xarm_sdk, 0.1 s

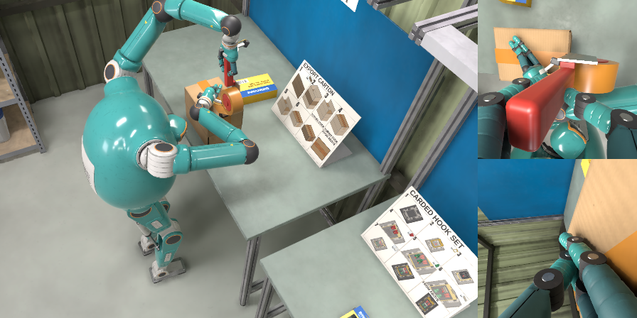R 424 171 216, 70 69 -18, -13 -13 -98, 0, tips 0 20 144, 12 10 156, -12 16 157. L 391 8 437, 6 14 -99, 4 -99 -14, 15, tips 0 14 142, 12 -19 147, -12 -18 148. Base. Camera -227 -1187 1571, 32 54 -78, 89 -44 6
right.set_servo_cartesian([423.8, 170.8, 216.0, -100.5, 0.2, -45.1])
right.set_gripper_position(0)
right.move_thumb(0.0, 20.4, 143.9)
right.move_index(11.5, 10.4, 155.7)
right.move_middle(-11.5, 16.2, 157.0)
left.set_servo_cartesian([390.9, 8.4, 436.6, -172.1, -3.7, 1.9])
left.set_gripper_position(102)
left.move_thumb(0.0, 14.1, 142.5)
left.move_index(11.5, -18.5, 147.3)
left.move_middle(-11.5, -17.7, 148.1)
base.move(0.0, 0.0, 0.0)

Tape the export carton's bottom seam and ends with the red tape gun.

right.set_servo_cartesian([424.5, 170.8, 208.7, -101.0, 0.3, -45.0])
right.move_thumb(0.0, 37.4, 132.0)
right.move_index(11.5, -6.8, 150.5)
right.move_middle(-11.5, 11.5, 156.0)
left.set_servo_cartesian([389.3, 48.0, 434.4, -180.7, -3.1, 2.9])
left.set_gripper_position(0)
left.move_thumb(0.0, -12.9, 128.4)
left.move_index(11.5, 9.0, 133.3)
left.move_middle(-11.5, 12.3, 132.1)
base.move(-0.1, 0.0, 0.0)
